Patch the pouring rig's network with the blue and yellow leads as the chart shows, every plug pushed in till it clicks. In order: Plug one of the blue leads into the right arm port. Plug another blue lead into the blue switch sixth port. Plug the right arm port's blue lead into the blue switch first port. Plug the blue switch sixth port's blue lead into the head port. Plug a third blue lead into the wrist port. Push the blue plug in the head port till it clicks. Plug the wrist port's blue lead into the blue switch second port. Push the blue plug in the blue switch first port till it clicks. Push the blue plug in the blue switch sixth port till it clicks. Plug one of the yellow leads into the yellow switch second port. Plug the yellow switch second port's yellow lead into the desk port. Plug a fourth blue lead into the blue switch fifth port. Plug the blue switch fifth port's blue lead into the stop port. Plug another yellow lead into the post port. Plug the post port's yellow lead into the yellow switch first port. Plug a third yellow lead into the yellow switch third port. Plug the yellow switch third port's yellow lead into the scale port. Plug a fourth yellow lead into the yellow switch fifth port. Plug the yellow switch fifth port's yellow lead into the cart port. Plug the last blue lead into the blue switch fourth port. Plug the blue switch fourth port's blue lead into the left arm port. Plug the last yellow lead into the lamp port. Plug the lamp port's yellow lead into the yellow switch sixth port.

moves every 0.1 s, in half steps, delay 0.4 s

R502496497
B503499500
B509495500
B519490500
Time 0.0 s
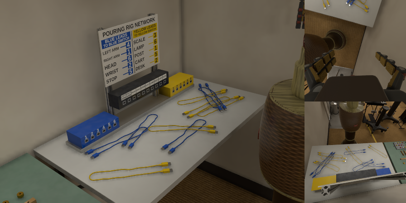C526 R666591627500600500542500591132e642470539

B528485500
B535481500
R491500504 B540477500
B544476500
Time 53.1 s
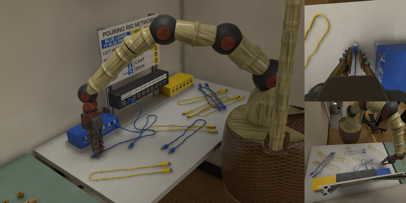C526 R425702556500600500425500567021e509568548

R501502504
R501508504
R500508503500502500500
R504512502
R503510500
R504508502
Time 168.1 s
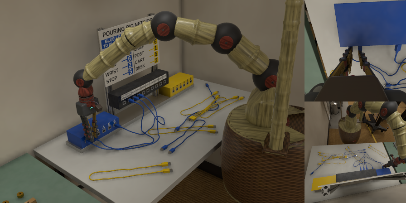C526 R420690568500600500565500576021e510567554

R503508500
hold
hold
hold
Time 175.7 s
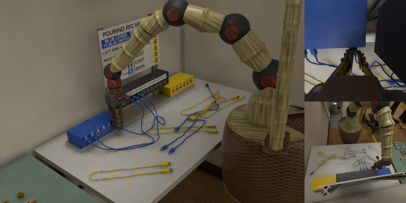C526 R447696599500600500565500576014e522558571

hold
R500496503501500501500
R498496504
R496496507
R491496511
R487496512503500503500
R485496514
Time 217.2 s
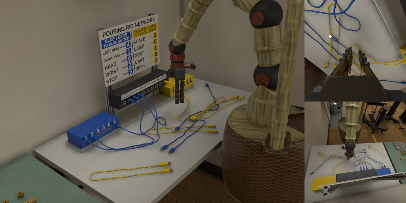C526 R523682631500600500474500597021e568530583

R497530456499460501500
R497530459499460501500
R495530460500462500500
R495532460500462500500
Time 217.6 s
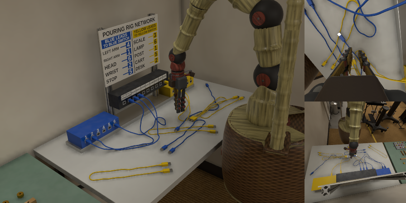C526 R522689620500600500448500586021e564532581

R495530463500462500500
R498524472499470501500
R501516480499478501500
R502506490
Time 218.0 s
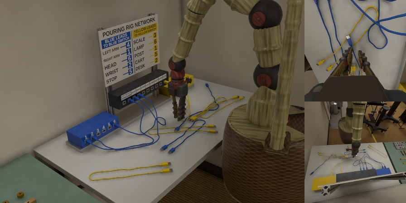C526 R521696612500600500427500568021e561535579

hold
hold
hold
hold
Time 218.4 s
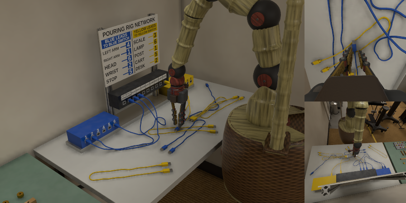C526 R521701607500600499415501552021e557538579

hold
hold
R501498501
hold
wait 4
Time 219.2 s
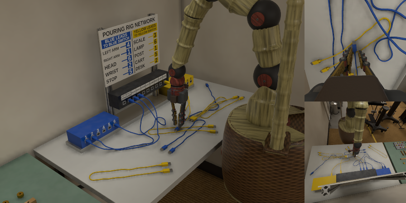C526 R521701607500600499415500552021e557538579

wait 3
R503500497500498500500
R504502496500496500500
R504506496
R503508497501498501500
R503510497
R501510499
R501508499
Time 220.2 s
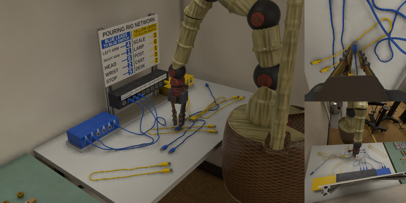C526 R521702607500600499414501551021e557538579

R501504499
hold
hold
R503498500500500500487
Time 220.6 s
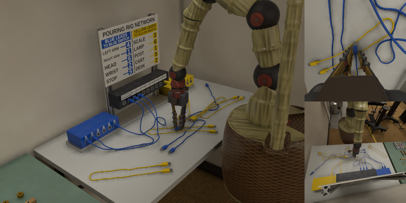C526 R521704606500600500413500550021e556540580

hold
R501498499
hold
hold
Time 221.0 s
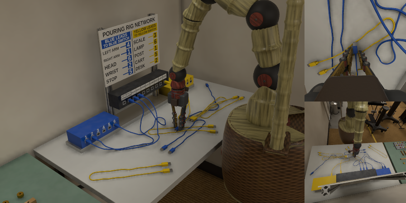C526 R521705606500600500413500550021e555540580

hold
hold
hold
hold
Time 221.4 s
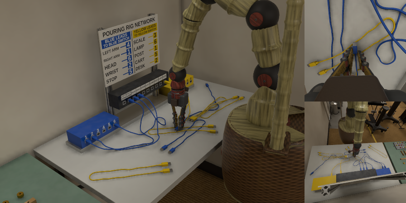C526 R521705606500600500413500550015e555540580

hold
hold
hold
hold
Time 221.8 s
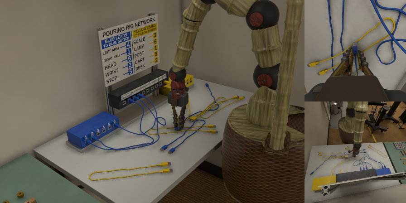C526 R521705606500600500413500550014e555540580

hold
R500482497500504500500
R496466493500510500500
R488454484500520500500
R479452473500528500500
R470460460500532500500
R463470450500532500500
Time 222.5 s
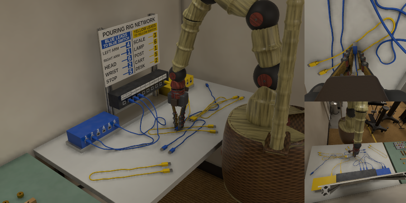C526 R521704606500600500414500551014e556540580

R460480444497532500500
R459484445497532500500
R459488445499532501500
R458490447499532501500
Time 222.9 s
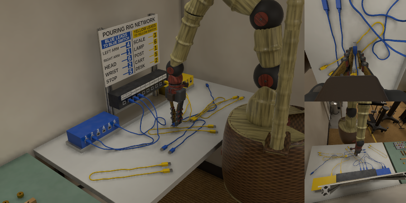C526 R517695601500600500424499565014e558534573

R455492449499534501500
R453494454499536501500
R449496458499536501500
R449496460499538501500
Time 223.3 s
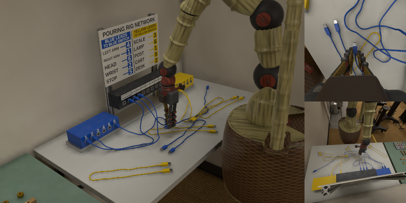C526 R508693590500600500441500581014e555533566

R444496465499538501500
R443496469499538501500
R440496474499538501500
R440498480499538501500
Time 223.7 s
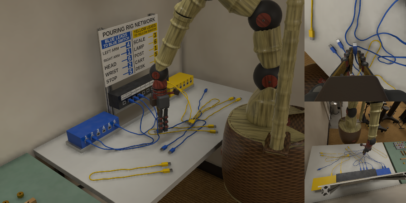C526 R498692580500600500463500593014e550534560

R441498487499538501500
R442496497500538503500
R446496507499538501500
R447498517499538501500
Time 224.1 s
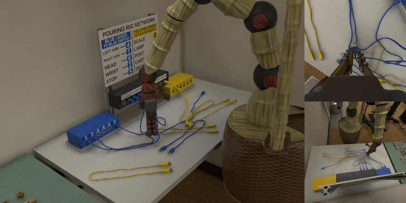C526 R486692573500600500489500599014e544536557

R447500523500538503500
R446502527500538503500
R445502530501536501500
R443502535501536501500
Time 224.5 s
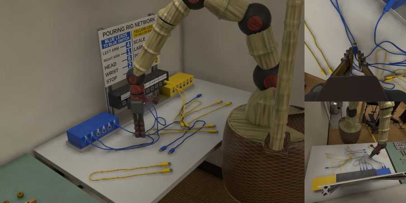C526 R474692572500600500516500599014e538540556

R443504535500534500500
R441504537499530501500
R442504538500524503500
R448504541500518503500
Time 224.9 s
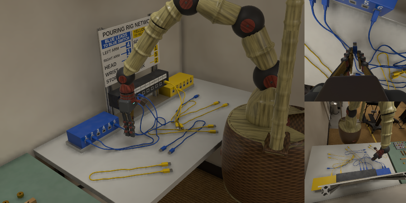C526 R462693577500600500541500591014e531546559

R461500534501512501500
R474498528501508501500
R487496515
hold
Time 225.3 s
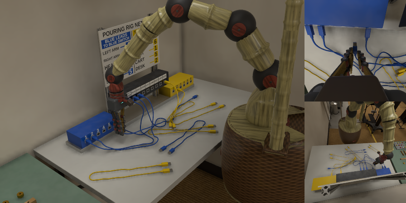C526 R450694585500600500560500580014e524554563

hold
hold
hold
hold
